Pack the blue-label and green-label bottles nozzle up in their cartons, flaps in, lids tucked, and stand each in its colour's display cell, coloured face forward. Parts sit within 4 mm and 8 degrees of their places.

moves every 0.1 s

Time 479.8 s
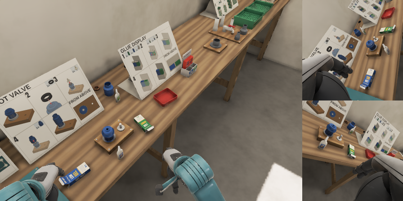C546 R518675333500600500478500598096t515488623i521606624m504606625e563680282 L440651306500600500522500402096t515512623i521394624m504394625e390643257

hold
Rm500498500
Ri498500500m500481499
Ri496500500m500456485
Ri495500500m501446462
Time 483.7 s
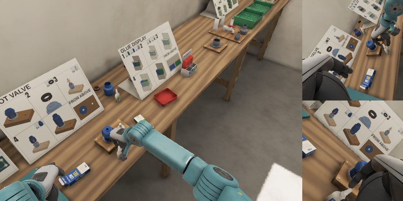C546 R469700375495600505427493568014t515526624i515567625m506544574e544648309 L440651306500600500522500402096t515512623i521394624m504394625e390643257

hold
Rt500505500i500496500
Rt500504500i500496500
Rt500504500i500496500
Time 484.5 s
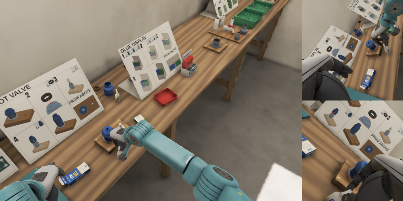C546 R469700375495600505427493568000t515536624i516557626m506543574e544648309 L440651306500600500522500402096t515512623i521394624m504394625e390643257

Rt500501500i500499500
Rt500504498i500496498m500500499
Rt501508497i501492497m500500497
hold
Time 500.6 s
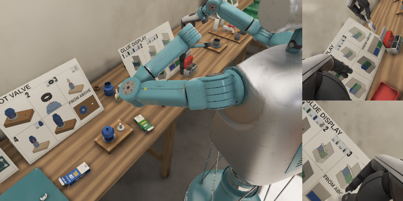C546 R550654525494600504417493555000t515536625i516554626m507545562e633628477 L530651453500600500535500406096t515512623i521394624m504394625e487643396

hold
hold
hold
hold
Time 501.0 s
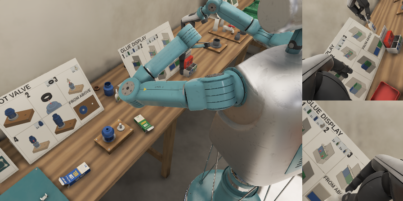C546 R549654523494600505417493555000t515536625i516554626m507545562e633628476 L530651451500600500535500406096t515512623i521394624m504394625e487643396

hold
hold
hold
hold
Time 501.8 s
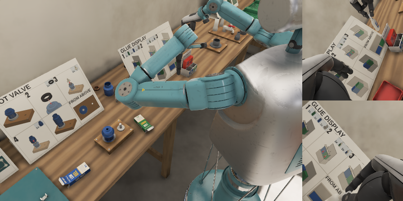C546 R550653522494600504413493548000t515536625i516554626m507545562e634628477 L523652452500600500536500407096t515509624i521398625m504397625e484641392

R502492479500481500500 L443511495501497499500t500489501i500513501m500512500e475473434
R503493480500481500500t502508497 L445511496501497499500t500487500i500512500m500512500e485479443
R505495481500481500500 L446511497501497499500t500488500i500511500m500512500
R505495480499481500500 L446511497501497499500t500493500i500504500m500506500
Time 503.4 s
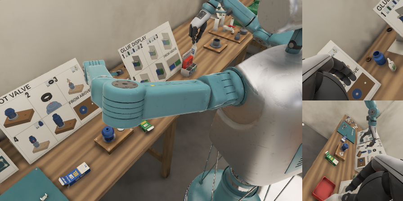C546 R555641487493600496420492441000t515536624i516554626m507545562e632626477 L446662415505600506556502417056t515489624i521418625m504418625e486592333

R502493480500482499500e494486499 L478506449500496498500
R502493480500482499500e494485499 L480513449500496498500
R501494479500481500500e494485499 L481519451500496499500
R502495480500481500500e495484499 L483524452500496499500
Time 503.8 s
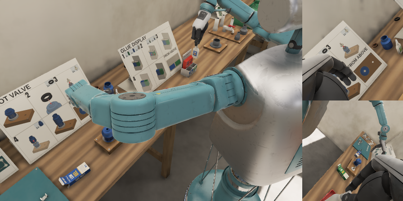C546 R556639478495600495439493421000t515536624i516554626m507545562e630620476 L437668393507599507561501421056t515489624i521418625m504418625e492592323

R502495484499485500500e496486499 L483527453500496499500
R501496489499490500500e497489499 L481528453500497499500
R501498494500495500500 L481527453500497499500
R500499498500498500500 L482527454500497499500
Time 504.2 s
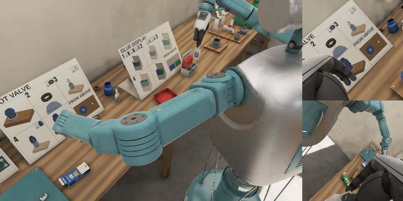C546 R556637473495600494450493414000t515536624i516554626m507545562e629615476 L430680373509599509565501424056t515489624i521418625m504418625e495601316

L482527454500497499500
L481528454500497499500
L482528454500497499500
L485527457500497499500
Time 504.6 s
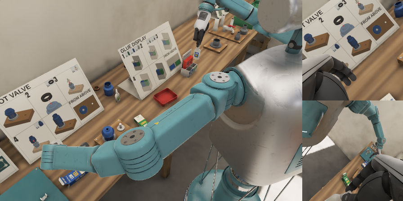C546 R556637474496600494450493414000t515536624i516554626m507545562e628615476 L422692353510599510568501427056t515489624i521418625m504418625e495614315

L492527472499497500500e499526502
L498525489e500523501
L500515498
hold
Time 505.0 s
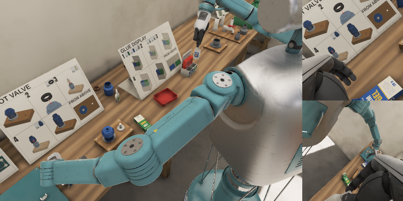C546 R556637474496600494450493414000t515536624i516554626m507545562e628615476 L421700348510599510570500428056t515489624i521418625m504418625e495623316

hold
L500500500
hold
L500502500
L500514500e500515503
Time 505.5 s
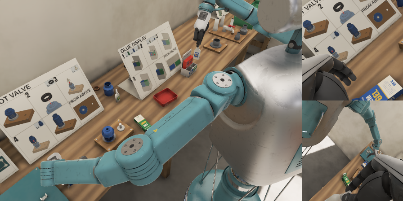C546 R556637474496600494450493414000t515536624i516554626m507545562e628615476 L421700348510599510570500429056t515489624i521418625m504418625e495623316

L500527500e500528506
R500500500 L500531500e501530508
L501528501e501526509
L502523501500500500500e500521508
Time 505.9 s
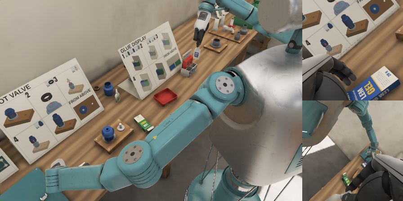C546 R556637473496600494450493414000t515536624i516554626m507545562e628615476 L421712348510599510570500429056t515489624i521418625m504418625e495635319

L501516502e501515506
L501509501
hold
hold
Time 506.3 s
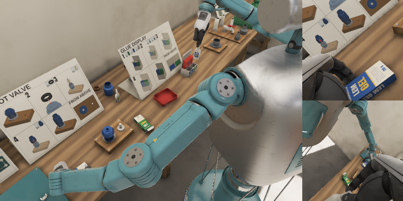C546 R556637474496600494450493414000t515536624i516554626m507545562e628615476 L421717349510599510570500428056t515489624i521418625m504418625e495639320

hold
hold
hold
Lt500496500i500503500m500502500
Rt500507498 Lt500494500i500505500m500505500
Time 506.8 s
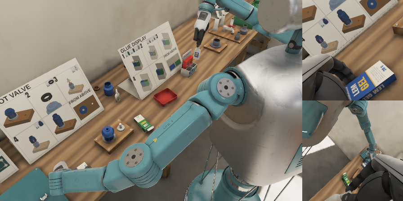C546 R556637474496600494450493414000t515536624i516554626m507545562e628615476 L421717349510599510570500428055t515488624i521418625m504418625e495639320

Li500505500
Lt500496500i500505500m500505500
Lt500496500i500505500m500505500
Li500505500m500504500
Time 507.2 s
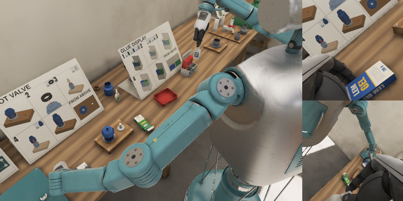C546 R556637474496600494450493414000t515536624i516554626m507545562e628615476 L421717349510599510570500428042t515482624i521425625m504425625e495639320

Lt500496500i500505500m500504500
Lt500496500i500505500m500504500
Lt500501500i500500499m500504500
Lt500498499i500502499m500499500
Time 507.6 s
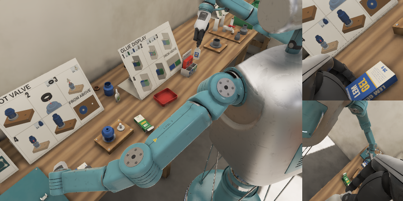C546 R556637474496600494450493414000t515536624i516554626m507545562e628615476 L421717349510599510570500428038t515482625i521428625m504429625e495639320

Lt500492499i500505499m500500499
Lt501486498i500508499m500502499
Lt501486497i500509498m500504499
R499498498 L500498500i499510498m500505499
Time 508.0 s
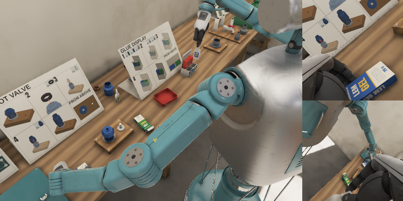C546 R556637474496600494450493414000t515536624i516554626m507545562e628615476 L421717349510599510570500428035t515478624i521429625m504428625e495639320

R496489486e500491500 L499486500t501488498
R492479474e500480499 L498472500e504486488
R491474468e499472499 L494461506498501503500t501487498
R490474468e498472496 L489459515496502506500
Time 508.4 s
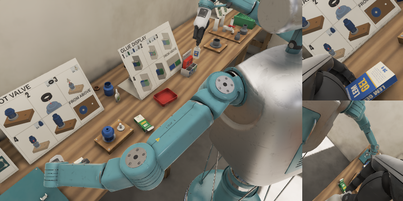C546 R553628463496600494450493414000t515536624i516554626m507545562e628608475 L419704350507599508569501428035t515479624i521430625m504429625e496633317

R490477468e496473495 L482469531493503510500
R489482468e495476494 L479483544491504513500
R489493474e495482494 L482487552493506515500e481480516
R490501482e495488495 L487486553496508516500e484481516
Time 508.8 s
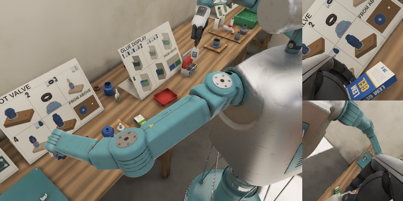C546 R548623451496600494450493414000t514536624i516554626m507545562e627598473 L411695369488599497563506423035t515479624i521430625m504429625e490623321

R495503490 L493485553499510516500
L497485554500511515500
L503485555501512514500
L509485554502514514500
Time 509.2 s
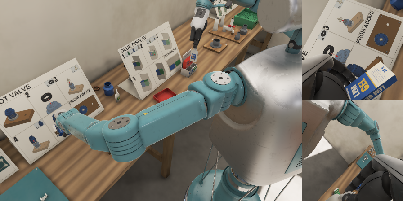C546 R547624449496600494450493414000t514536624i516554626m507545562e626597472 L410689393466594501546518413035t515479624i521430625m504429625e485617327

L513485550503515513500
R500500499 L516485547503515512500
L518486545503516511500
L520488543504516510500
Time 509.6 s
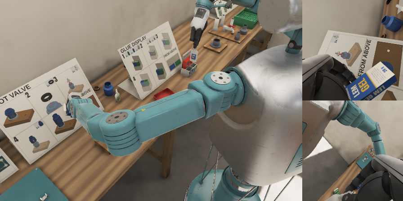C546 R547624449496600494450493414000t514536624i516554626m507545562e626597472 L415683411453587513525527407035t515479624i521430625m504429625e483617331

L523490541504516510500
L526490539503517510500
Rt502508498 L530491536503517509500
L532493533503517508500
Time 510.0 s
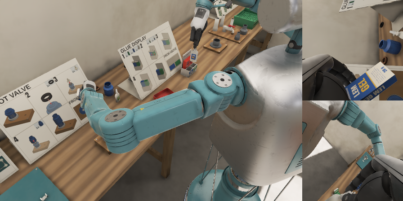C546 R547624449496600494450493414000t515536624i516554626m507545562e626597472 L427678430446578531494533406035t515479624i521430625m504429625e482619334

L533493532504517508500
L534494530504517508500
L535493528504517508500
L536495526503518508500
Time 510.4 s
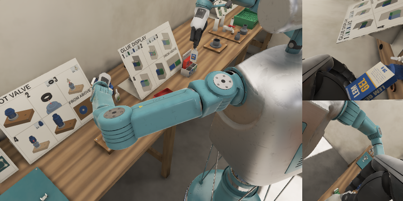C546 R547624449496600494450493414000t515536624i516554626m507545562e626597472 L442674443447569549466536413035t515479624i521430625m504429625e480619337

L538495524503518508500
L539494523504518508500
L539494520504517508500
L539494518504517507500
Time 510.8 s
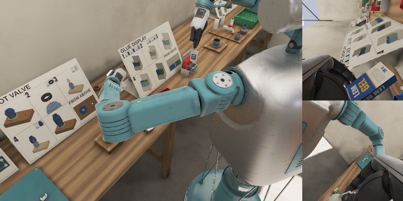C546 R547624449496600494450493414000t515536624i516554626m507545562e626597472 L459671453454560565441534427035t515479624i521430625m504429625e479618342

L540494516505518507500
L541495514505518507500
L542496510505517507500
L542496507505517507500
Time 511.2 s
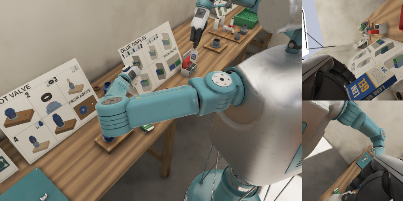C546 R547624449496600494450493414000t515536624i516554626m507545562e626597472 L477669459467551580421531447035t515479624i521430625m504429625e477617346

L541496504505518507500
R500500500500500499500 L541496502505518507500
L541495501505517506500
L542494501506517506500
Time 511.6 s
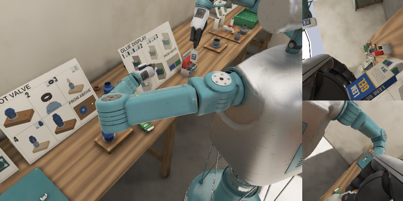C546 R547624449497600494450493414000t515536624i516554626m507545562e626597472 L495666461484541590407526472035t515479624i521430625m504429625e477617348

L541495499506518506500
L539496497506518506500
L538497495507517506500
L538497493507517505500
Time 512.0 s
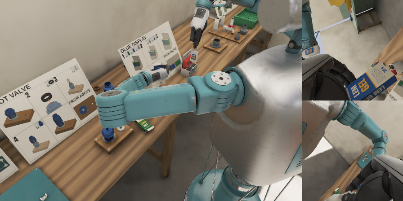C546 R547624449497600494450493414000t515536624i516554626m507545562e626597472 L513664459505532595402518499035t515479624i521430625m504429625e476617352

L538496489507518504500
L537497486507518505500
L536498484508517505500
L535497484508517504500
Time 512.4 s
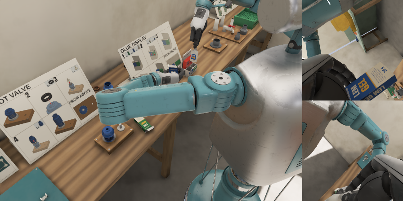C546 R547624449496600494450493414000t515536624i516554626m507545562e626597472 L530663453528522594404509526035t515479624i521430625m504429625e475618355

L535497485508517504500
L534497486507517504500
L529497489506514503500
L520497492504510502500
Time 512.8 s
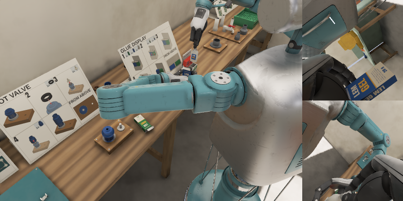C546 R547624449496600494450493414000t515536624i516554626m507545562e626597472 L544661448547515587412501547035t515479624i521430625m504429625e475618360

L510498495502506501500
L503499498
hold
hold
R498508500500501501500e501498501
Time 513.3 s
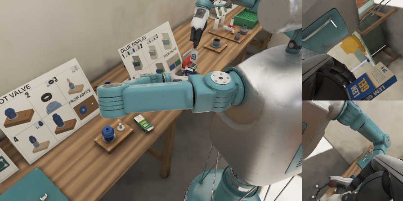C546 R547624449496600494450493414000t515536624i516554626m507545562e626597472 L546660447550514586414500550035t515479624i521430625m504429625e475618361

R496515499499502501500e503499502
R496518498499503500500
R497517498499502500500
R498513499
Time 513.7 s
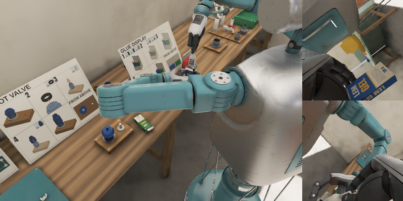C546 R546630448496600493447492415000t515536624i516554626m507545562e627598473 L546661447550514586413500550035t515479624i521430625m504429625e475618361

R500511499 L500500500
R500511500
R500514501
R500520501
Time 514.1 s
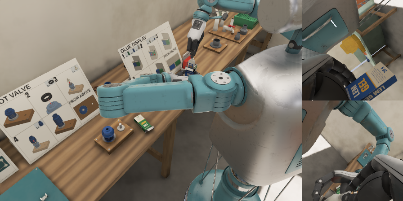C546 R546636448496600493447491415000t515536624i516554626m507545562e627602474 L546661447550514586413500550035t515479624i521430625m504429625e475618361

R500525500e503510503
R500528500
R500527500
R500522500
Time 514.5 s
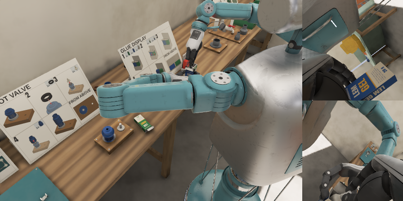C546 R546647448496600493447491415000t515536624i516554626m507545562e628607475 L546661447550514586413500550035t515479624i521430625m504429625e475618361

R500516500
R500509500
hold
hold
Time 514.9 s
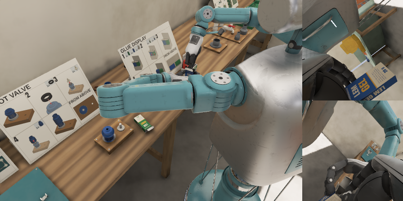C546 R546652448496600493447491415000t515536624i516554626m507545562e628610475 L546661447550514586413500550035t515479624i521430625m504429625e475618361

hold
Rt500504499i501495499
Rt499500500i500499500
Rt500499500i500501500
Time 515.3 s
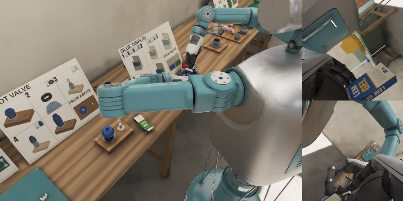C546 R546652448496600493447492415000t515535625i516554626m507545562e628610475 L546661447550514586413500550035t515479624i521430625m504429625e475618361

Rt501499500i500502500
Rt501498500i500503500
Ri499505500
Rt500497499i499509500
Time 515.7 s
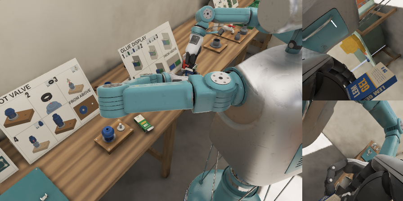C546 R546652448496600493447492415002t515532625i517553626m507545562e628610475 L546661447550514586413500550035t515479624i521430625m504429625e475618361

Ri498510499
Rt500499500i499509498
Rt500502500i499507498
R500498500t500503500 Lt500486497i501508498
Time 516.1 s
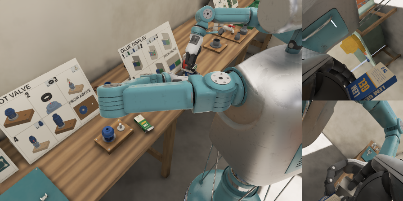C546 R546652448496600493447491415008t515530624i515563624m507545562e628610475 L546661447550514586413500550035t515479624i521430625m504429625e475618361

R500494499i500498501
R501488500498499502500i500498502m500499502
R501484501495497504500i500497501m500499506
R501486502494497504500m500499505
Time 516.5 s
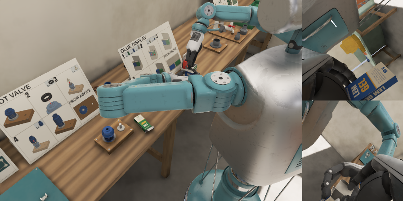C546 R546647448493599489449487415005t515533624i515562626m507544565e629609476 L546661447550514586413500550035t515479624i522430625m504429625e475618361

R500493501i500498500m500500507
R500498500499500501500
Rm499500505
hold
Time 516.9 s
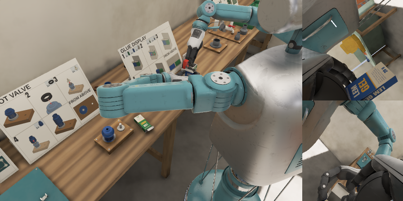C546 R546645448491599486451483415004t515533624i515561626m506543572e629610476 L546661447550514586413500550035t515479624i522430625m504429625e475618361

Rm500500502
hold
Rm500500501
hold
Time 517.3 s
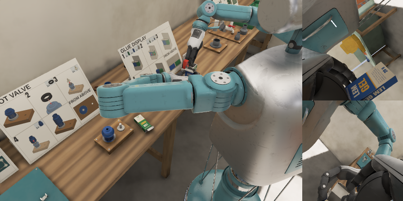C546 R546645448491599486451483415004t515533624i515561626m506543574e629610476 L546661447550514586413500550035t515479624i522430625m504429625e475618361

R498501499t500496500i500504500
R492503498500500501500t500494500i500507500
R486504498500500502500t500494500e489498494
R482503500e484495491
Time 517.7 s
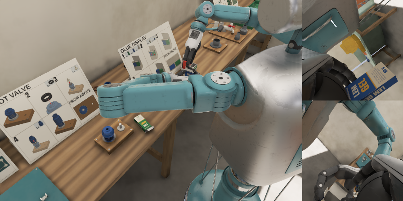C546 R544646448490598486451483415011t515529624i516565626m506543574e627610475 L546661447550514586413500550035t515479624i522430625m504429625e475618362

R482503502e483497490
R484505504 Lt502487497i499508499
R488506506
R492508504
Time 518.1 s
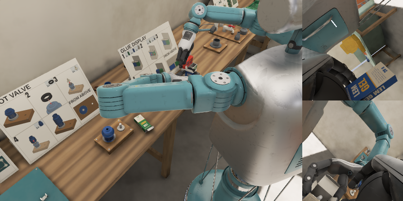C546 R536648449489598486451482415014t515526624i516567626m506543574e620610470 L546661447550514586413500550035t516479624i521429626m504429625e475618361

R496509502
R500508500
R503505499
R506502497
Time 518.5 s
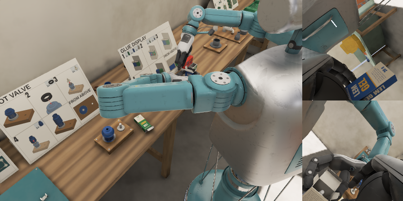C546 R535651450489598486451483415014t515526624i516567626m506543574e619612470 L546661447550514586413500550035t516479624i521429626m504429625e475618361

R506500496
R506497497
R505495498
R505494497
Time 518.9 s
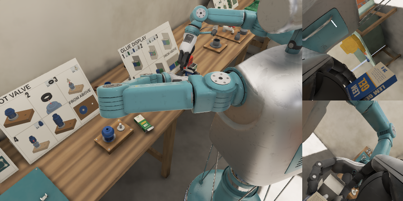C546 R538650448489598486451483415014t515526624i516567626m506543574e622612472 L546661447550514586413500550035t516479624i521429626m504429625e475618361

R505496496
R506498497
R507500496
R508501496
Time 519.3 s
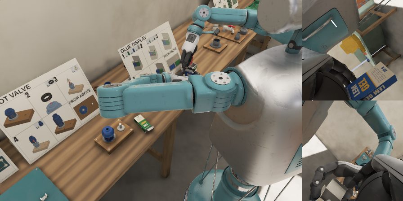C546 R540649447489598486451483415014t515526624i516567626m506543574e625611474 L546661447550514586413500550035t516479624i521429626m504429625e475618361

R507503496
R506504496
R505503497
R504499497
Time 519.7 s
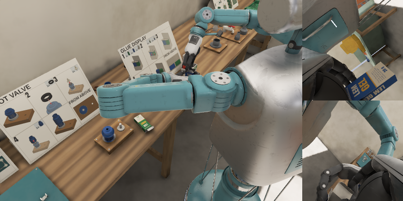C546 R543650445489598486451483415014t515526624i516567626m506543574e628612476 L546661447550514586413500550035t516479624i521429626m504429625e475618361

R505496496
R508492494
R512491493
R514494492
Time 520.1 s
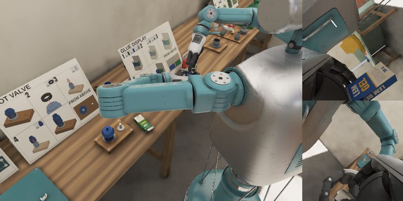C546 R547648443489598486451483415014t515526624i516567626m506543574e631610477 L546661447550514586413500550035t516479624i521429626m504429625e475618361

R515498492
R514502492
R512506494
R508510496
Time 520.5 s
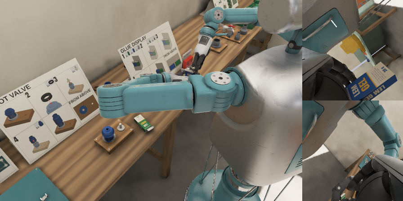C546 R553648439489598486451483415014t515526624i516567626m506543574e637611479 L546661447550514586413500550035t516479624i521429626m504429625e475618361

R504511498
R500509501
R497506503
R494502503
